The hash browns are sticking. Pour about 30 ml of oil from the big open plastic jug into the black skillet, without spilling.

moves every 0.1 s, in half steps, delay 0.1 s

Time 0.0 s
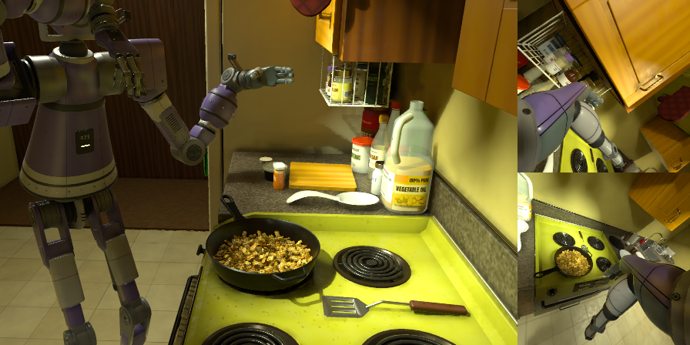C520 R426550524500600500569500427096t515488623i521606624m504606625r487607622e369503478 L514552607512490401402513487096t515512623i521394624m504394625r487393622e445618623

hold
Lt505497501i501496499m500499500
Lt529479502i504486493m500489498r499496499
Lt553446491i508471482m501471491r497483493
Lt551417470i511464473m501458480r493471484
L500500500t529424464i509473477m502463477r491467477
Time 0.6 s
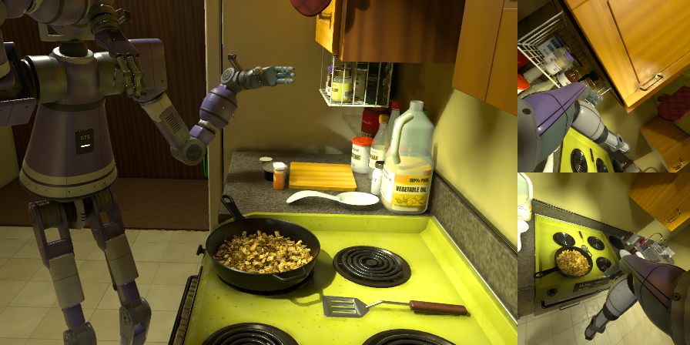C520 R426550524500600500569500427096t515488623i521606624m504606625r487607622e369503478 L514552607512490401402513487096t543493625i525383619m504382623r486388620e445618623

Lt503450472m501479482r493477481
Lt495477486i503493491m501491489r496487486
Lt494490495
Lt497495497i501497496m500501502r500500499
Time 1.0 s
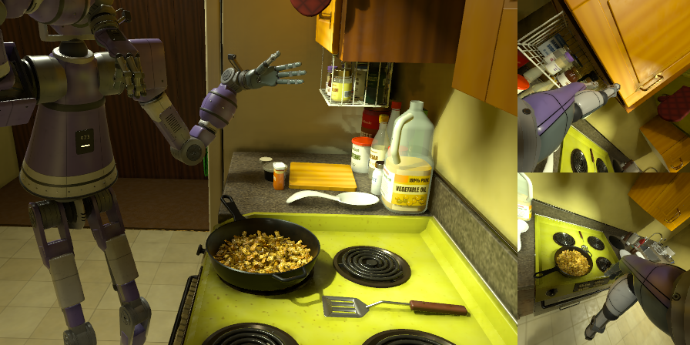C520 R426550524500600500569500427096t515488623i521606624m504606625r487607622e369503478 L514552607512490401402513487051t572417589i533358598m506345600r478354597e445618623

R500500497 L505502489501498501500i500502503m500508509r500505506
R500500492499500499500 L512504470502494504500m500507508r501506507
R499498480496500496500 L522508447505490510500m500505505r501507508
R500498470494500495500 L532512425506486514500i499502502m500507507r501506506
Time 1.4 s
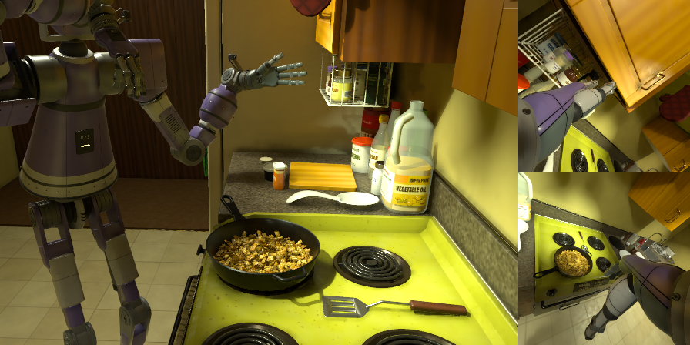C520 R426550523500600500569499427096t515488623i521606624m504606625r487607622e368503477 L515552605514491401402512485044t569412587i534357597m506350606r478357599e445619622

R502496458493500493500 L537516411506482514500i499502502m500507507r501506506
R503496448490500490500 L540518408506482514500i499503503m500507506r501506505e507508452
R501496438487500488500 L544520404506480514500i500505504m500506505r501506505e514504442
R501496432485500486500 L544520407506480511500i500505505m500507505r500506505e514502436
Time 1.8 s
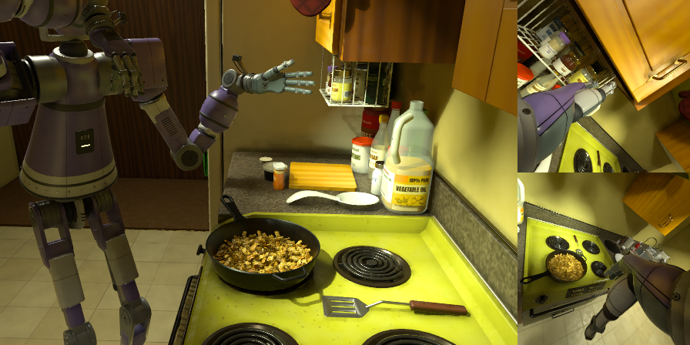C520 R426549515505600494569492428096t515488623i521606624m504606625r487607622e363505474 L523556588526497403403503474039t569412587i533360600m506357613r479364607e445620615

R501494426485500486500 L548522411506480511500i499506505m500509506r501508506
R502494422484500485500 L554522416506480508500i499506506m500510506r501509506
R502496419484500485500 L561526420504478507500i499506505m500512506r501509505
R502496416484500485500 L569528430503476506500i499507505m500512506r501510505e511492447
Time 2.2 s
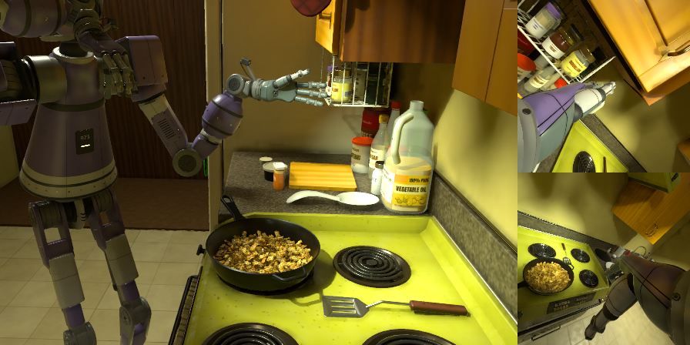C520 R427548499515597484567478429096t515488623i521606624m504606625r487607622e353511468 L534560569539503408408497461031t569412587i532367607m506367619r480374614e448620601

R502496419484500485500 L577530444503474503500i499506504m500513506r501511505e514488461
R500494424484500485500 L589532458503472500500i499509505m500511504r501512505e522484471
R501496432485500486500 L595530474500472497500i499511506r501510504e526480461
R502496436487502488500 L602528488498472496500i499511505m500504501e531476464
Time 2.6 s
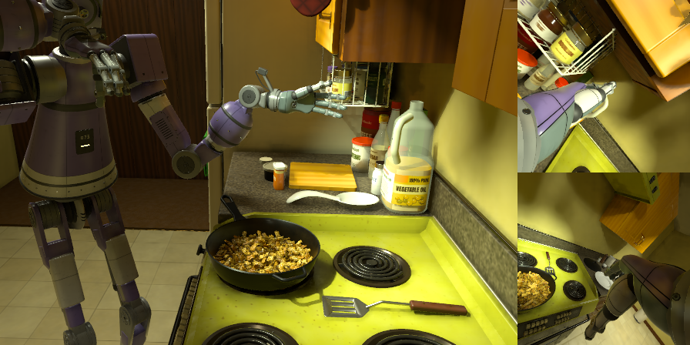C520 R428547482526593473564463433096t515488623i521606624m504606625r487607622e341519463 L550566557554506416416496445019t569412587i531375613m506383627r481387620e451618592

R503498445488502489500 L604524491497472494500i498511505e535468456
R503496456491500492500 L600518487498472493500i500501501m500501501r500499500e537460447
R500498467493500493500 L584514480498476493500t499499500i499503501m500503501r500501500e532458448
R501500479 L560510477498484496500t499500500i499506502m499500500e525464455
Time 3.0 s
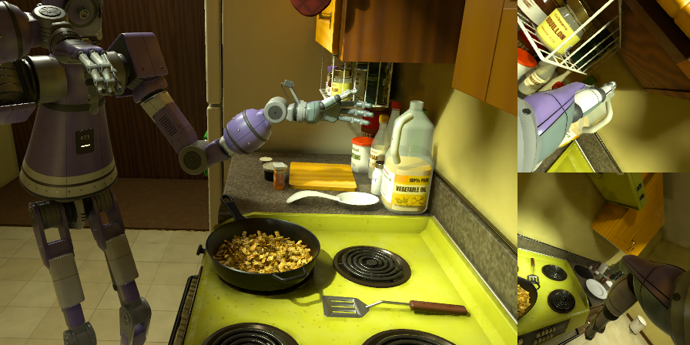C520 R428546470532588465561453436096t515488623i521606624m504606625r487607622e334524461 L572570555570502428428499430011t569412587i530388619m506386628r482392622e459611583

R500500492497500497500 L536506485499490499500i499507502m500499500
R498500496 L517504494t500501500
L504500501500498500500
Lt501500500
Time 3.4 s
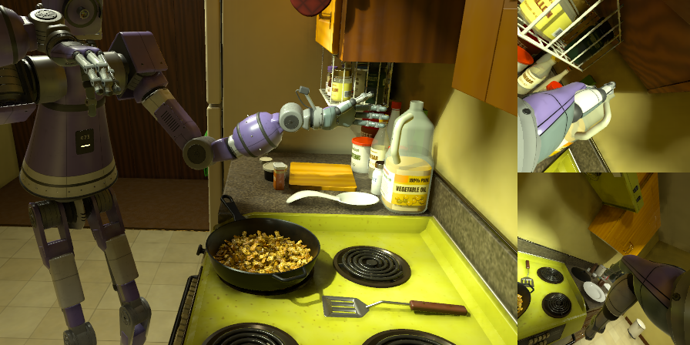C520 R428545467534587463559450437096t515488623i521606624m504606625r487607622e332526461 L581571552575500434434500425008t568412586i529393620m505386628r482394622e462606576

hold
R503510500501500501500e507518493 L501514499e495506485
R506530497503500503500e522556480 L503536497501500501500e492522462
R504550496e533592468 L501556496503500503500e491540445
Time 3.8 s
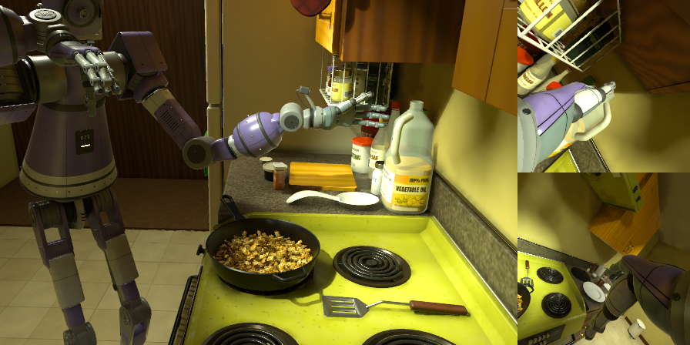C520 R428546467534587463559450437096t515488623i521606624m504606625r487607622e333527461 L581572552575500434434500425008t569412587i529393620m506386628r482394622e462606575

R501554496e534602469 L501556499e494550445
R499544501e532592475 L499540501e498546449
R497530506499500499500e530576479 L497526503497500497500e503540453
R496512504497500497500e526556486 L497508503e504522457
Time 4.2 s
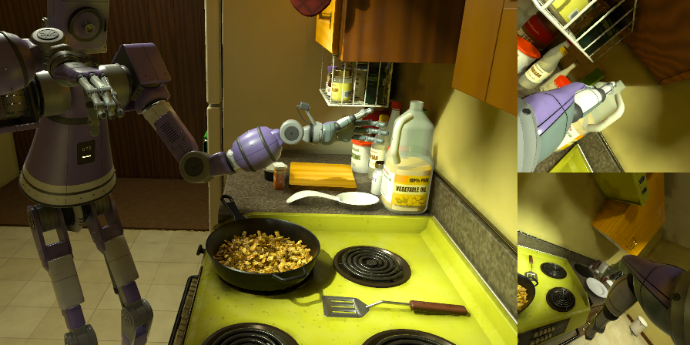C520 R429557466533587465560452436096t515488623i521606624m504606625r487607622e339546455 L581583551575502434434501425008t569412586i529393620m506386628r482394622e461615565

R497498503e517526494 L499492501e503500470
hold
R500500500
hold
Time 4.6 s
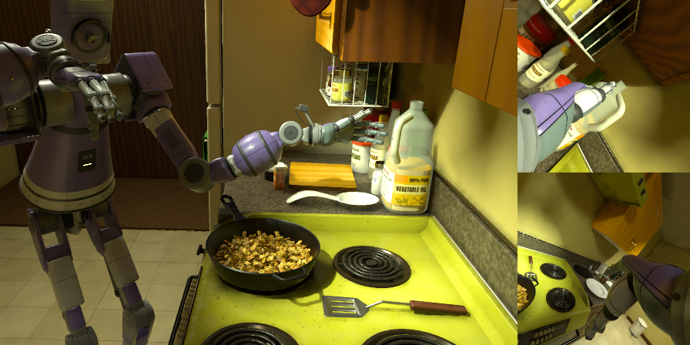C520 R428557467534586463559450437096t515488623i521606624m504606625r487607622e343553453 L581583552575500434434500425008t569412586i529393620m506386628r482394622e461617559

hold
L503504491
L504506481497500500500
L510506471
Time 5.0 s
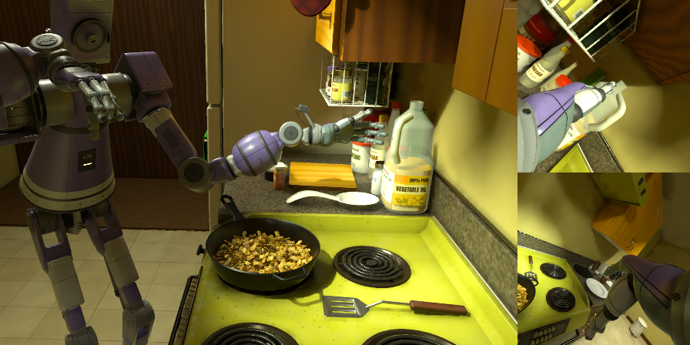C520 R428558467534587464559450437096t515488623i521606624m504606625r487607622e343553453 L581584551575500434434500425008t569412586i529393620m506386628r482394622e461617559

L519506465
L526502467
L529502469
L530500474
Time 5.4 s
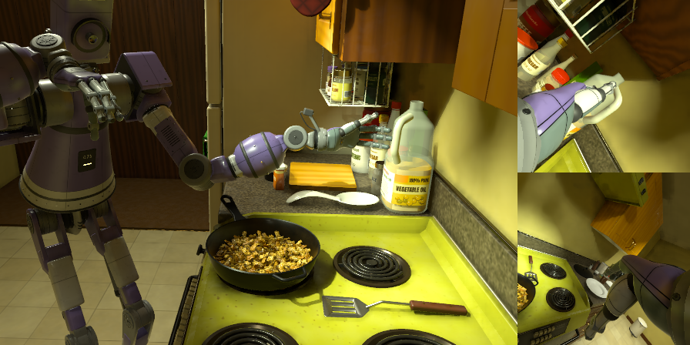C520 R428558467534587464559450437096t515488623i521606624m504606625r487607622e343553453 L584585545575499434434499425008t569412586i529393620m506386628r482394622e462613555

L528500477
L525500479
L522500480
L522500480
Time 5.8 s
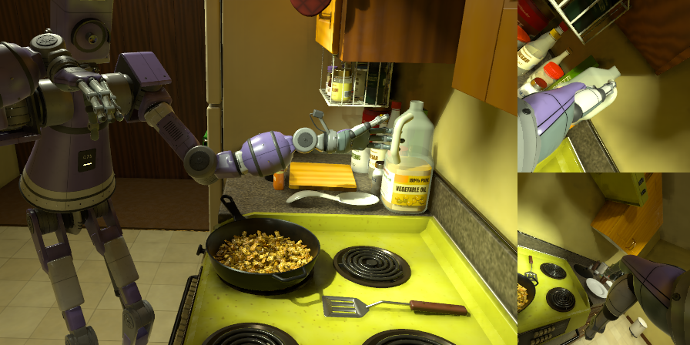C520 R428558467534587464559450437096t515488623i521606624m504606625r487607622e343553453 L590585540575499434434500425008t569412586i529392620m506387628r482393622e466607553

L522502482m500498499
L519502485i500502501
L515502487m500498498r500501500
L511500491
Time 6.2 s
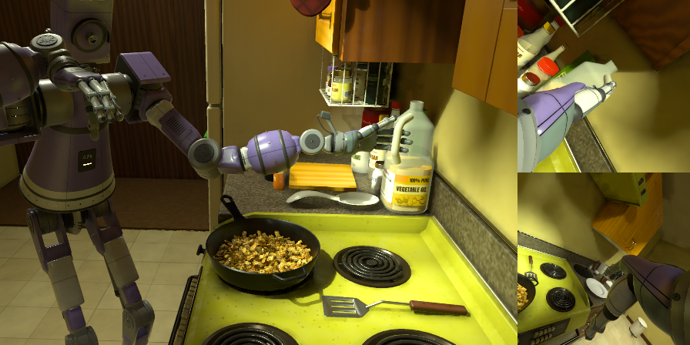C520 R428558467534587464559450437096t515488623i521606624m504606625r487607622e343553453 L594585536575499434434500425007t569412586i529392620m506388629r482392622e469602552

Li500503501m500496498
hold
Lm500494498
Li500501500m500498500
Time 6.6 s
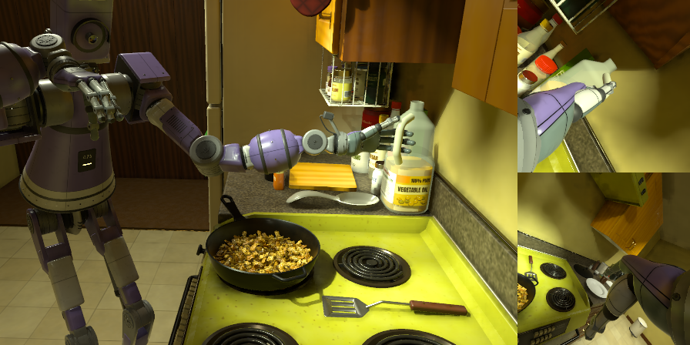C520 R428558467534587464559450437096t515488623i521606624m504606625r487607622e343553453 L595585535575500434434499425007t569412586i529392620m506389628r482393622e470601552

Lt499498498i500496499m500496499r500499500
Lt495493496i500482492m500485495r500496499
Lt495491492i499476488m499469485r500482492
Lt490488490i497475483m499463478r500474485
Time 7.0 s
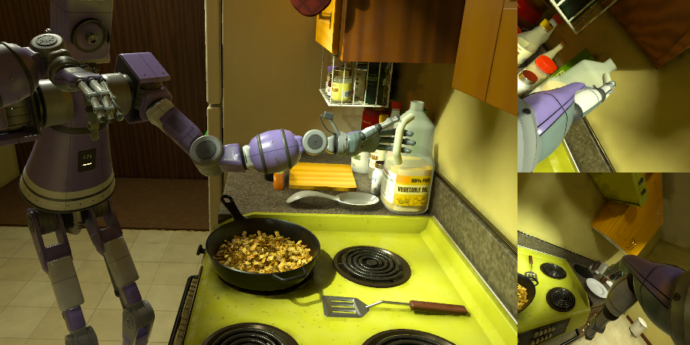C520 R428558467534587464559450437096t515488623i521606624m504606625r487607622e343553453 L595585535575500434434499425008t568410585i529387618m506388628r482391621e470601552

L503502506t491491493i499482487m498466476r500470479
Lt494495496i498489491m498477482r500479483
Lt496497499i498492493m498488491r500491493
Lt498498498i497502501m498494494r500493494
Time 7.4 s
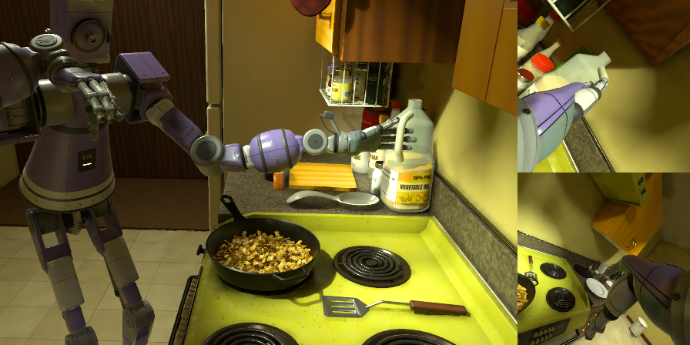C520 R428558467534587464559450437096t515488623i521606624m504606625r487607622e343553453 L595584533573499432432500427020t559399576i529365605m506362616r483367609e471601553

Lt502501501i496525510m498513505r501505502
Lt507505502i495543507m498537505r502527508
Lt507507505i496549499m499548498r503545503
Lt503504504i498530495m500539492r503545495
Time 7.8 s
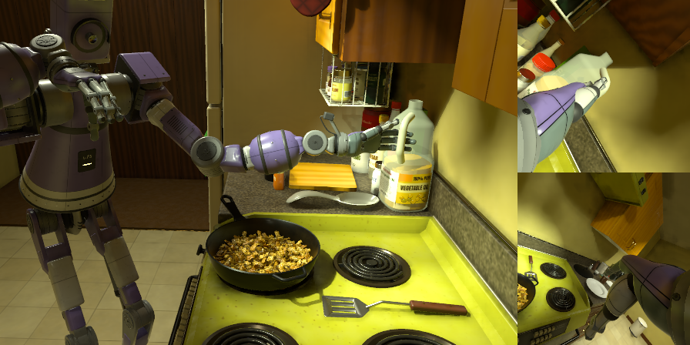C520 R428558467534587464559450437096t515488623i521606624m504606625r487607622e343553453 L595585535574500433433500426004t560399576i525385612m505376620r484375612e471601553

Lt502503502i499517496m500520491r502528493
Lt500501501i500513498m500508494r501512495
Lt500501501i500513497r500508497
Li500513495m500502498r500509496
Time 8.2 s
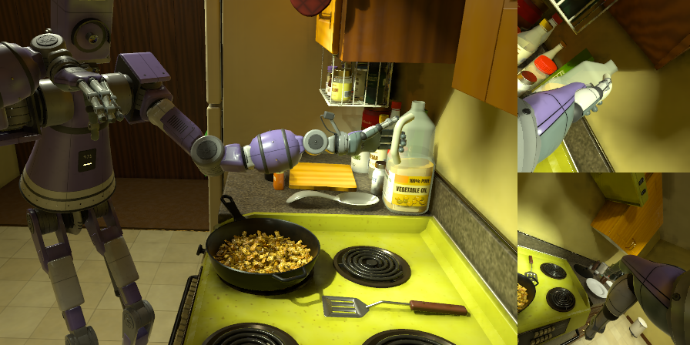C520 R428558467534587464559450437096t515488623i521606624m504606625r487607622e343553453 L596585536575499434434500425000t565404579i523412607m505417611r487416608e471601552

Lt499501501i499513495m500499499r500508496
Li499512495m500498500r501508496
Lt498501502i499512496m500496501
Lm500495502r501507498
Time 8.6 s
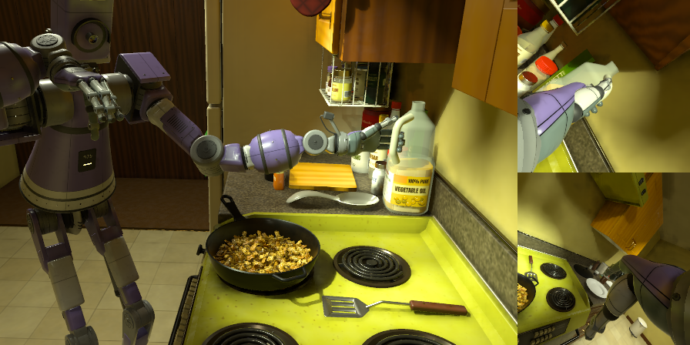C520 R428558467534587464559450437096t515488623i521606624m504606625r487607622e343553453 L596585536576499435435500424000t566405579i523417605m505421608r486420605e471600552

Li500511496m500494502
Li500511496m500493502
Lt498500503i500513495m500494501r501508498
L500498492504504498500m500493501r501509498
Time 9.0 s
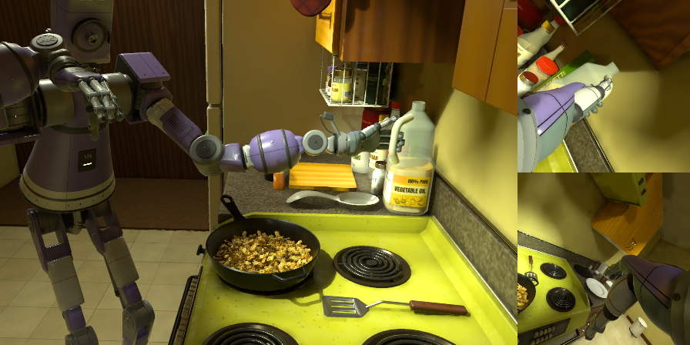C520 R428558467534587464559450437096t515488623i521606624m504606625r487607622e343553453 L596585536576499435435500424000t566405579i523418605m505420610r487421605e470600551

L498492493508504494500t498500502i499510494m500503497r500508495
L498482493512504490500t498500501i499508495m500505496r500507496
L496468493515504487500m500505496
L491444492517504485500m501505497r501505498
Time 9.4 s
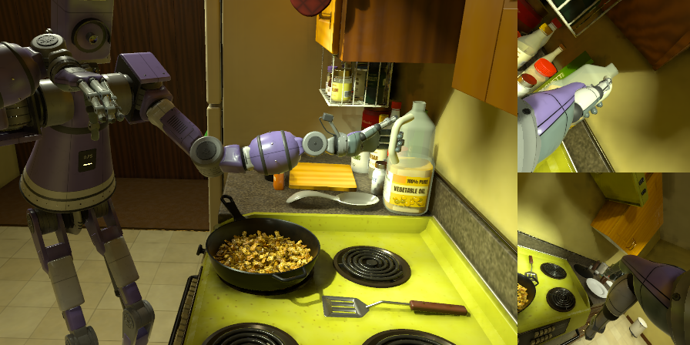C520 R429558467534587464560450437096t515488623i521606624m504606625r487607622e343553453 L596584536576499435435504424000t564404579i522419603m504425607r486424603e470601552

L484428496517504485500i501507497m501505497r501505497
L476420497512502484500t497498499i502507497m501506496r501506497
L462414491508500483500t495497499i503509497m500506495r500507496
L450422483505498483500i503509496m500507494r500506495
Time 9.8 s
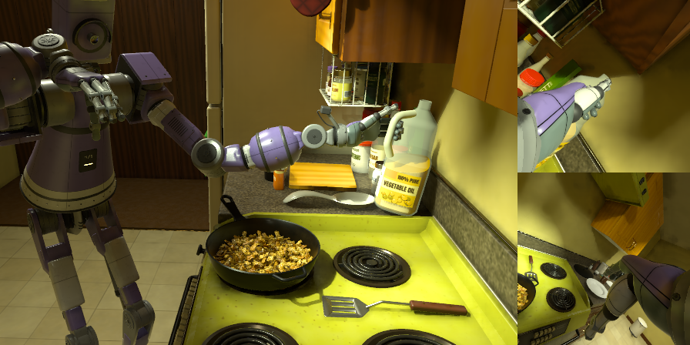C520 R429558467534587464560450437096t515488623i521606624m504606625r487607622e343553453 L594575535575499434434514426000t564404580i520421601m505432603r487434598e470602553

L444434481501500482500t496498499i503509496m500506494r500505495e471516484
L443454482497502486500t497499499r500503497e472532498
L439460484494506489500t497499499i502505497m500504496r500503496e475542512
L436460481491512492500t497499499i502505497m500504495r500503496e480548528
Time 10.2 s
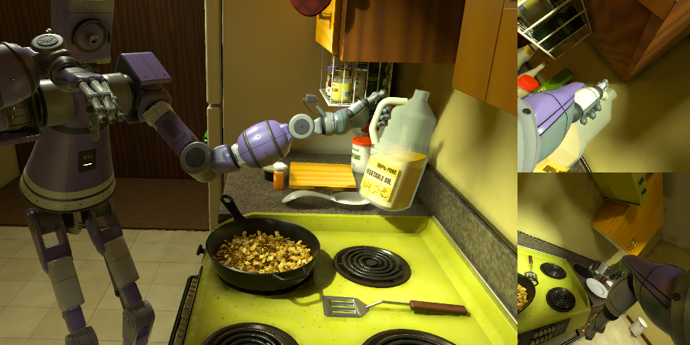C520 R429558467534587464560450437096t515488623i521606624m504606625r487607622e343553453 L584565531575492434435515425000t558401579i520430598m505440595r488445589e464605548

L434466479490518493500t497499499i502505497e486550539
L436474481490520493500i502505497m500503495r500502496
L440476485490520493500i502505497m500503495r500502496
L452478490491516495500i502505496m500503495r500502496e494532533
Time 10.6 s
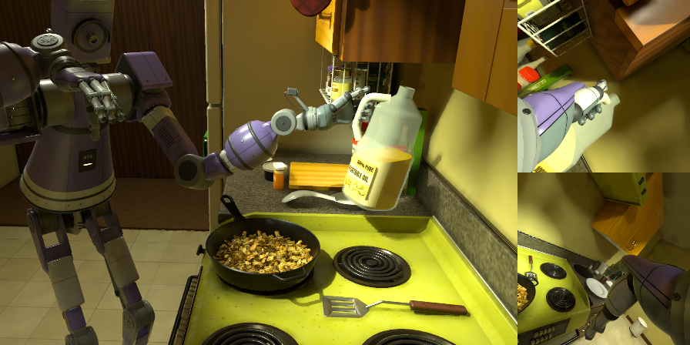C520 R429558467534587464560450437096t515488623i521606624m504606625r487607622e343553453 L571561527567486427428508431000t554400578i520436597m505444590r488448583e459613552

L466482495496510496500i501505496m500503495r500501496e501526537
L482486499500506494500i501505496m500502495r500501496e504516525
Li501505496m500502495r500501496
L497490503501500493500i501504496m500502495r500501497
